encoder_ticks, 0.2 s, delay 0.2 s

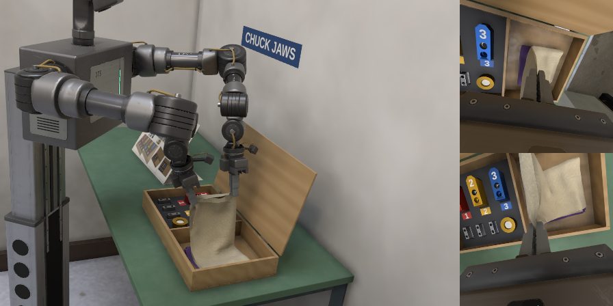R joints 92 9 -110 118 -60 -26 -24, 438 -8 202, 24 26 -93, 63 -78 -6, 3. L joints 99 13 -117 97 -56 -2 32, 551 80 217, 16 -12 -98, 61 -77 20, 3. Torso joints 921. Base. Camera 789 -1297 880, -18 92 -35, 97 23 12
3098,2150,791,3395,1368,1757,1778,3,3178,2197,720,3150,1407,2025,2414,3,921,0,0,2048

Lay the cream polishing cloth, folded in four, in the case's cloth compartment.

3057,2114,781,3379,1379,1718,1790,0,3161,2224,694,3189,1421,1997,2412,0,925,0,0,2048
